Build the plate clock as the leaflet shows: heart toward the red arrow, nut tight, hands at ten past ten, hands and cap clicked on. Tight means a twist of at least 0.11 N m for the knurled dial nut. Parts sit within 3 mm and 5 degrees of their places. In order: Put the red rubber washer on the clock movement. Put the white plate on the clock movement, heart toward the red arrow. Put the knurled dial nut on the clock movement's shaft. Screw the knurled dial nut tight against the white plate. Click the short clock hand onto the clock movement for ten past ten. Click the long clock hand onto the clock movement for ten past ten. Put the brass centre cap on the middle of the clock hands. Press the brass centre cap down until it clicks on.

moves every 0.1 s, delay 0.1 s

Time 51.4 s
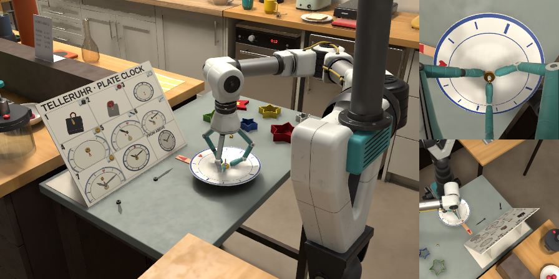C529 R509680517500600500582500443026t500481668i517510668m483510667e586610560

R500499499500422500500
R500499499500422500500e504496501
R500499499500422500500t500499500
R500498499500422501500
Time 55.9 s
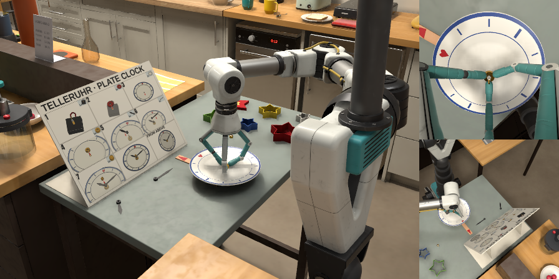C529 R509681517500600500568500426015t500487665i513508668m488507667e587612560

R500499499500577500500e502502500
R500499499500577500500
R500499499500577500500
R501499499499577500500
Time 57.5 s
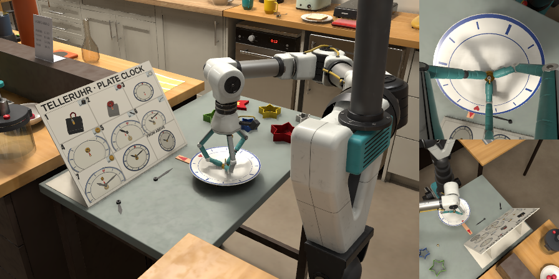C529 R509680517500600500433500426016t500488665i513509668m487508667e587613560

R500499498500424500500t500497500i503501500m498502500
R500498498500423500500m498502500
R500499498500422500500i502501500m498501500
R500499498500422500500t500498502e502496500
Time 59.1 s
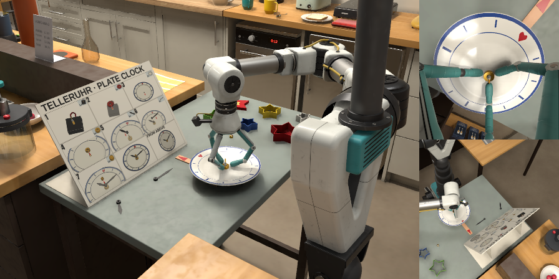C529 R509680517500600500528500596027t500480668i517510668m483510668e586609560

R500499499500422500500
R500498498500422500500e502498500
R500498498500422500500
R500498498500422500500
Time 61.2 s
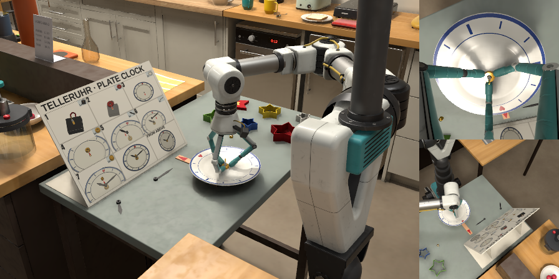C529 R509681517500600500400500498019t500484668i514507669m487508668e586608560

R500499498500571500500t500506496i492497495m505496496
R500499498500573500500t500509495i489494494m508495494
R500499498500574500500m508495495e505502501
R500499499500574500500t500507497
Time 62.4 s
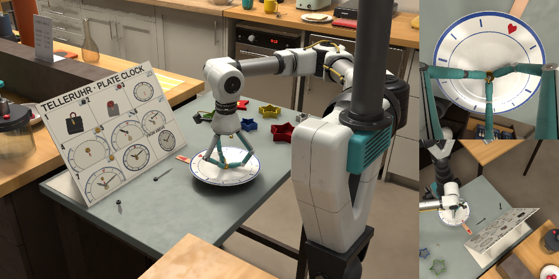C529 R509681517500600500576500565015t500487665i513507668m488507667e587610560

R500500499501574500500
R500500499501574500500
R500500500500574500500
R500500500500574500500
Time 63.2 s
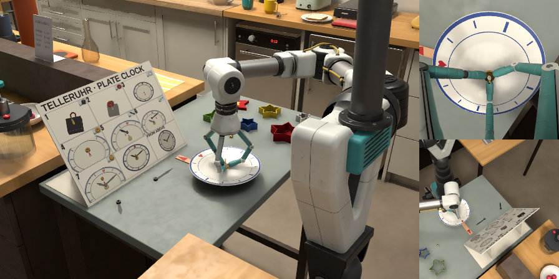C529 R509681517500600501550501413015t500488665i514506668m489509667e586612560

R501500499499548500500
R501500499499543500500i487498493
R501500499500538500500
R501500499500527500500i487499493m506489494
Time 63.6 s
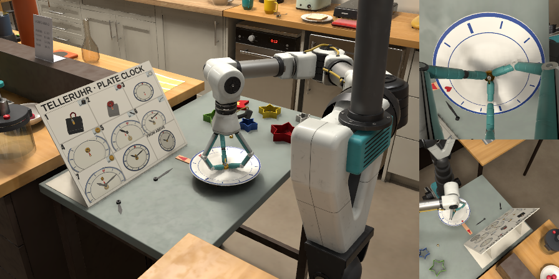C529 R509681517500600500498500400015t500488664i515505668m489510667e587613560

hold
hold
Ri486500494
hold
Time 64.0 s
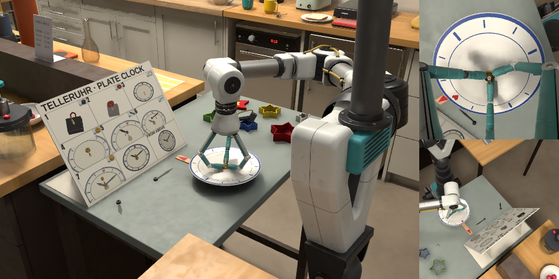C529 R509681517500600500480500402015t500488664i515505668m489510667e587614560

Rm506488495
Ri486501494m505488495
hold
Ri485502493
hold
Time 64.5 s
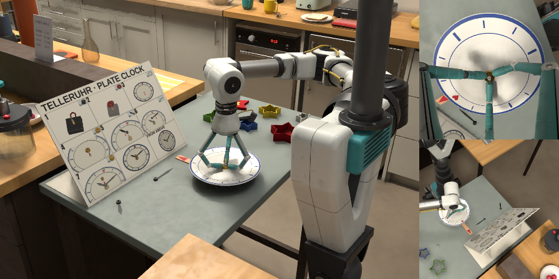C529 R509681517500600500480500402015t500488664i514505668m487507667e587614560

hold
hold
Ri488498494m508492494
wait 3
Rt500503499i493498497m506495497
Rt500501500i499500500m501499500
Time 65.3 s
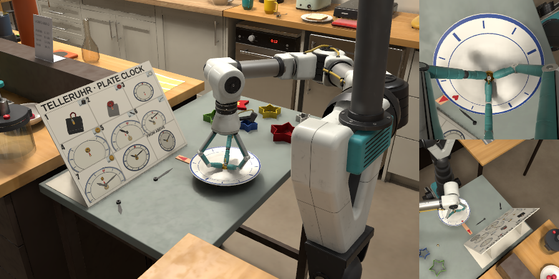C529 R509680517500600500480500402015t500488665i512509667m486507667e587614560

Rt500499500i501500500m499500500
Rt500498500i501501500m498501500
Rt500497500i502501500m498501500
R500500499t500496500i503502500m497502500
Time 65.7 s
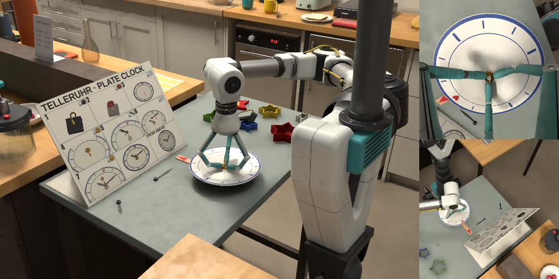C529 R509681517500600500480500402017t500487664i513509666m485507667e587614560

Rt500496500
Rt500498501i502501500
Rt500498502i502500501
Rt500498502m500501500
R500495498
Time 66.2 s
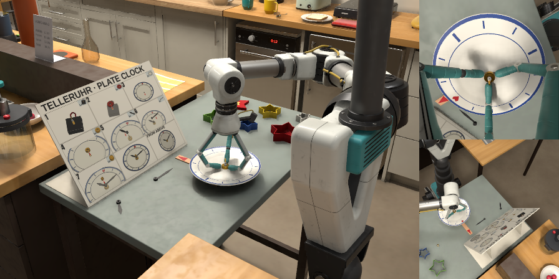C529 R509681517500600500480500402026t500482666i517511667m483509667e587614560

R500486498t500498501i500499500
R497476497500497500500t500499501e497487501
R489465494500490500500
R479464490500480499500
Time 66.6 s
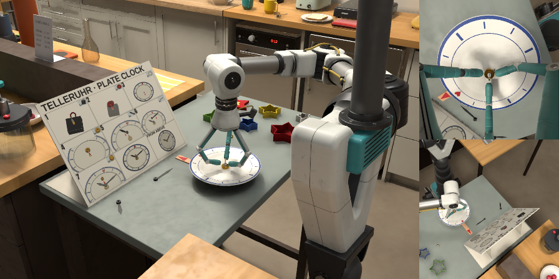C529 R508675517500600500483500401027t500480667i517510667m483510667e585610560

R467473485500469500500
R458486481500461500500
R453495478500456500500
R452498478501454500500
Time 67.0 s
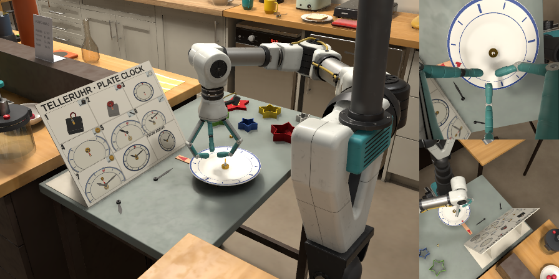C529 R496668512500600500523500403026t500480667i517510667m483510667e570608558

R452499478501454500500
R452499478501454500500
R452499478500453501500
R452499478500453501500
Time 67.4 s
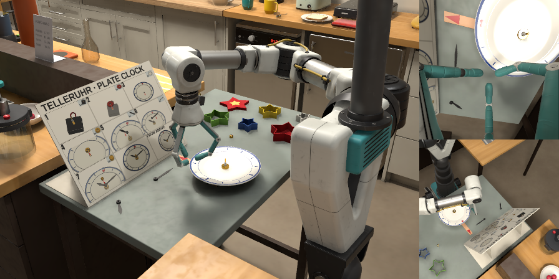C529 R480668505501600500569500428026t500480667i517510667m483510667e553607552

R452499478500453501500
R451499478500454501500
R451499478500454501500
R452499478500454501500
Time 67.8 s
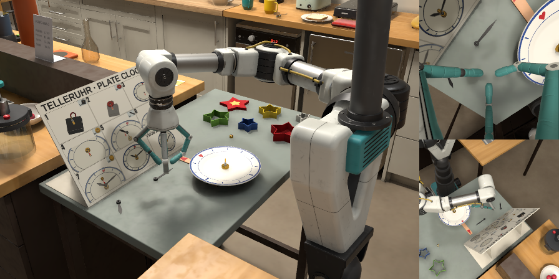C529 R464668498501600500596499473026t500480667i517510667m483510667e538606545

R452499478500453501500
R452499478500453501500
R452500478500453501500
R454507479501455501500
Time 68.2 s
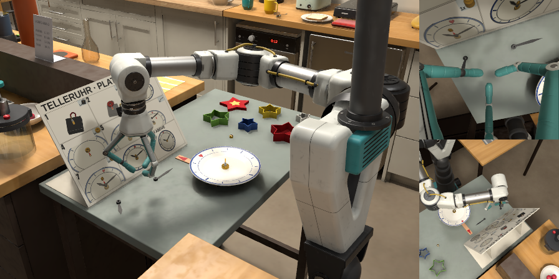C529 R448668492501600500597499525026t500480667i517510667m483510667e525604534

R460521481501461501500
R469532485501470501500
R481535491500481501500
R491528495
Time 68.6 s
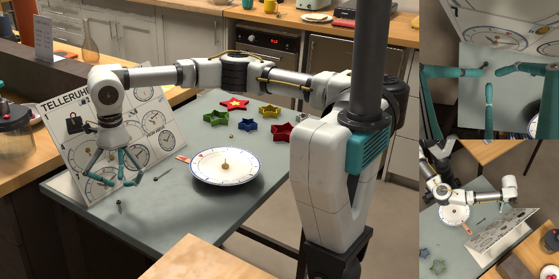C529 R436677487501600500580499559026t500480667i517510667m483510667e516607524

R498516498
R500507499
hold
hold
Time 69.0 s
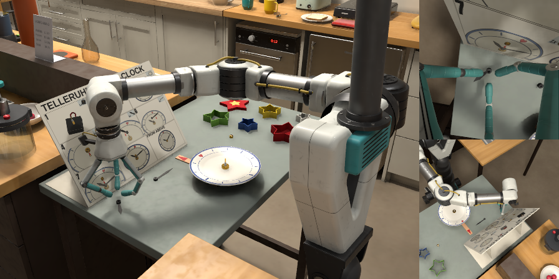C529 R435681486500600500579500562026t500480667i517510667m483510667e516610524

hold
R500506499
R500513499
R501519499
R500519498
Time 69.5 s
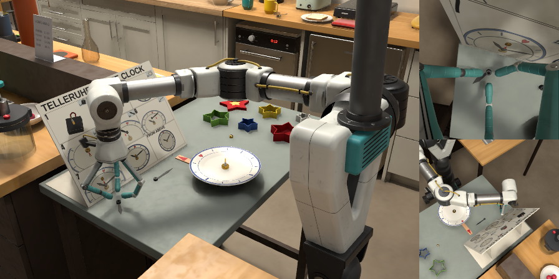C529 R435685486500600500579500562026t500480667i517510667m483510667e516611524

R500516498
R500513498
hold
hold
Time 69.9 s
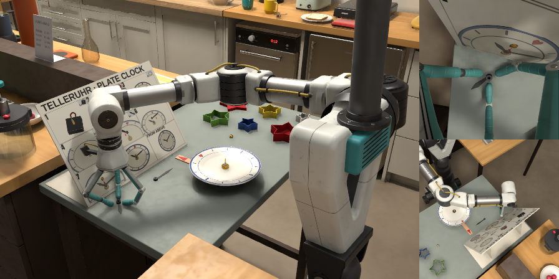C529 R435689486500600500579500562026t500481667i517510667m483510667e516614524

Rt500499501
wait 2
Rt500504501i496498500m504498500
hold
Rt500504501i496498500m504498500
R501502500t500504501i496497500m504498500
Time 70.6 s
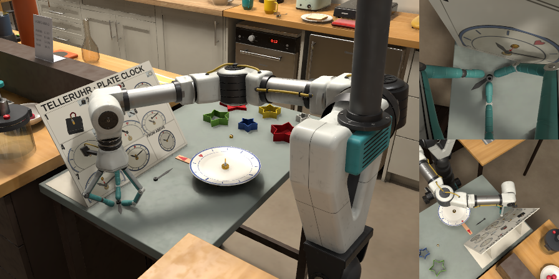C529 R435689486500600500579500562018t500485667i513508667m486508667e517614524

Rt500504501i496497500m504498500
Rt500504501i496497500m504498500
Rt500504501i496498500m504498500
Rt500501500i498499499m502499499
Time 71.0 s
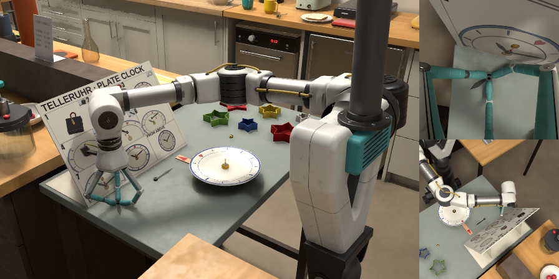C529 R435689486500600500579500562010t500489667i510505668m490506668e516614524

Rt500502498i496498497m505497497
hold
hold
Rm504498498
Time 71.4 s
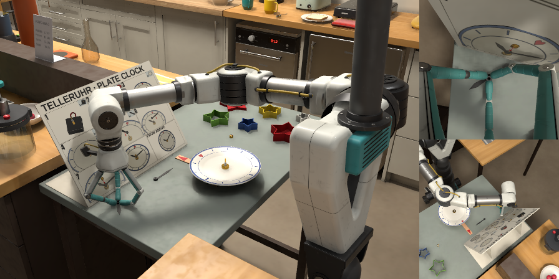C529 R435689486500600500579500562008t500490666i509505667m490506667e517614524

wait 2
R501496499
R501491499
R501482499
R501472499
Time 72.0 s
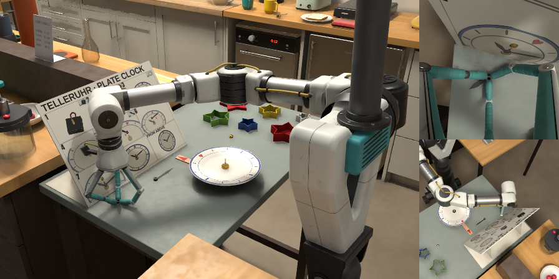C529 R435687486500600500579500562008t500489666i509505667m490505667e517613524

R505459501500503500500
R512451504500507500500
R529454511500516500500
R545465517500525500500
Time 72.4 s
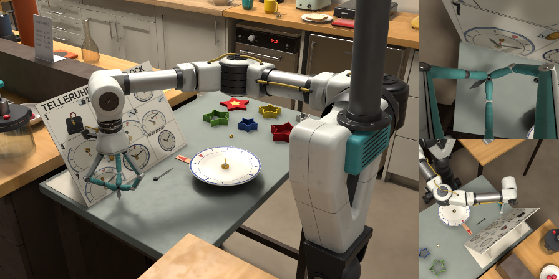C529 R439674488499600500583500556008t500489666i509505667m490505667e519606528

R557479523500533499500
R563490525500536499500
R565497526500538499500
R566499526500538499500
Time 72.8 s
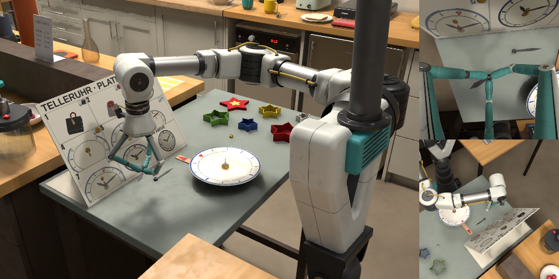C529 R458669496499600500598501520008t500489666i509505667m490505667e535605542

R566499526500538499500
R566499526500538499500
R566499526500538499500
R566499526499538499500
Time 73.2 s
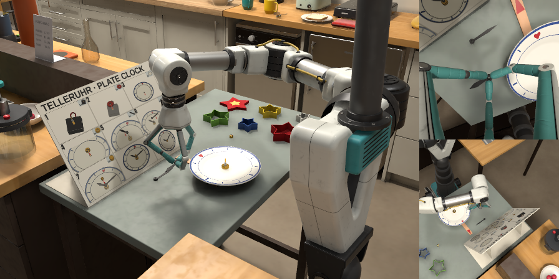C529 R480669505499600501597501477008t500489666i509505667m490505667e555606553

R566499526499538499500
R564500525500537499500
R557504522500533499500
R546508517500527499500
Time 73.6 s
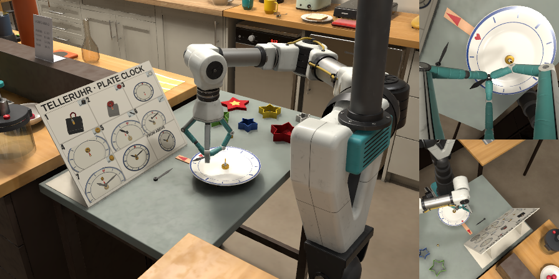C529 R501669514499600500579501439008t500489666i509505667m490505667e577608559

R529511510500518499500
R515511505
R505508501
R501504499500501499500
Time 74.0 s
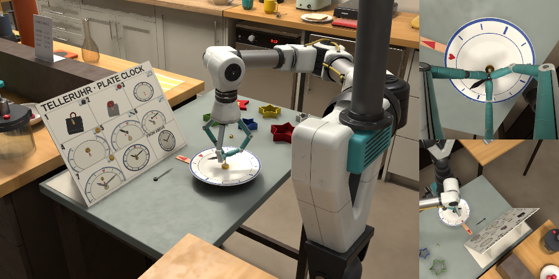C529 R509673517499600500569501427008t500489666i509505667m490505667e586609560

hold
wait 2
R501500499
R501501499500499500500
R501503499
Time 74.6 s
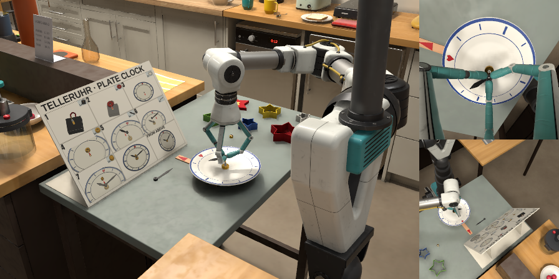C529 R509673517500600500569500427008t500489666i509505667m490505667e586610560

R501505499
R501507499
R500508499
R500507499e503500500
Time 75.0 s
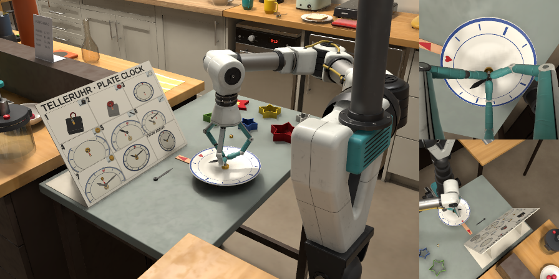C529 R509675517500600500569500428008t500489666i509505667m490505667e586611560

R500505499
R500503499
R500503498
hold
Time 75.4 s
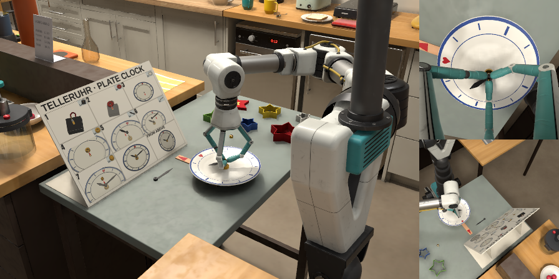C529 R509677518500600500569500428008t500489666i509505667m490505667e587610560

hold
R500499499
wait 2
Rt500504498i494498497m506496497
R500498499t500505497i493497496m507495496
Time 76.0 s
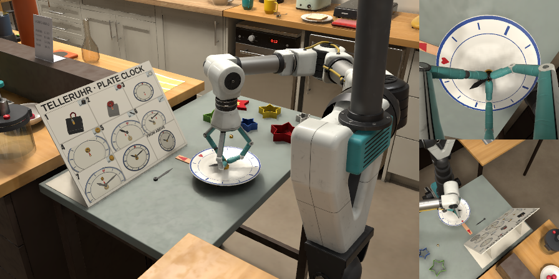C529 R509678518500600500569500428008t500489666i509505667m490505667e587611560

R500498499500501500500
Rm508496496
R500499499
R500500498
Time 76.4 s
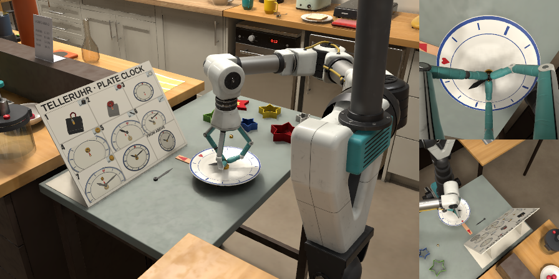C529 R509678518500600500569500427008t500490665i508505666m490505667e587611560

hold
R500501498
R500500499
hold
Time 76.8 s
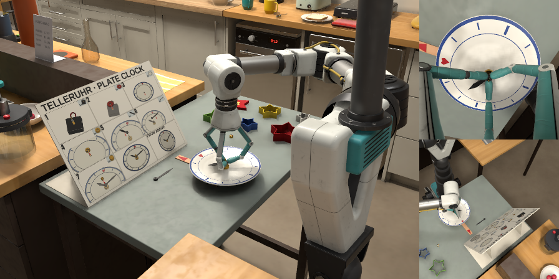C529 R509678517500600500569500427008t500490665i508505666m490505667e587611560

hold
R500500499
R500502498
R500503498
R500504499
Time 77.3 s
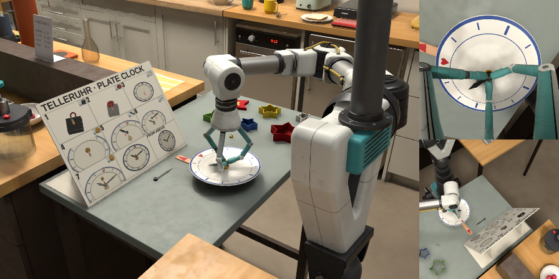C529 R509679518500600500569500427008t500490665i508505666m490505667e587611560

R500504499
R500504499
R500504499
hold
